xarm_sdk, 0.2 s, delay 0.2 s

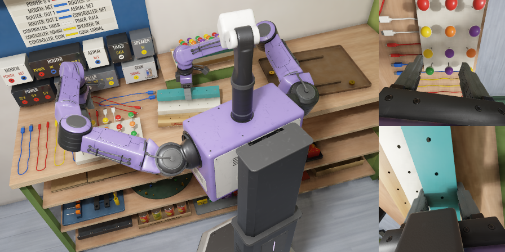R 540 -36 81, 0 0 -100, 89 -46 0, 52. L 561 400 170, 0 0 -100, -90 44 0, 66. Base. Camera -591 426 1159, 64 -25 -73, -46 -89 -9
right.set_servo_cartesian([540.1, -35.9, 80.5, 179.9, -0.3, 62.9])
right.set_gripper_position(469)
left.set_servo_cartesian([560.5, 399.6, 170.3, -179.9, -0.1, -116.1])
left.set_gripper_position(597)
base.move(0.0, 0.0, 0.0)

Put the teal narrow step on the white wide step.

right.set_servo_cartesian([540.7, -36.6, 67.0, 180.2, -0.1, 62.8])
right.set_gripper_position(650)
left.set_servo_cartesian([560.5, 399.4, 170.4, -179.9, -0.1, -116.1])
